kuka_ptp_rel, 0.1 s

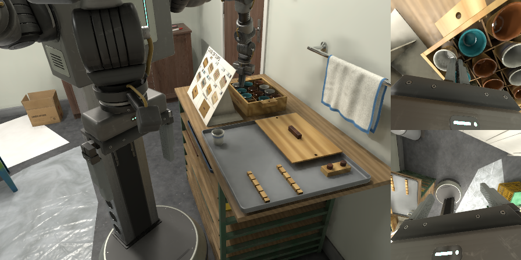R joints 113 34 -109 97 -82 19 151, 544 -275 431, 0 0 -100, 0 -100 0, 110. L joints 43 88 -148 73 9 17 17, -8 750 83, -10 -2 -99, 97 23 -10, 5. Torso joints 885. Base. Camera 863 -449 718, -62 58 -53, 71 70 -7

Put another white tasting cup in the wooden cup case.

R: PTP_REL {A1 0.01, A2 0.03, A3 0.01, A4 0.06, A5 0.00, A6 -0.01, A7 0.03}
L: PTP_REL {A1 -0.90, A2 -0.44, A3 -0.02, A4 -0.45, A5 0.98, A6 0.07, A7 0.68}
L: GRIP(0.0)
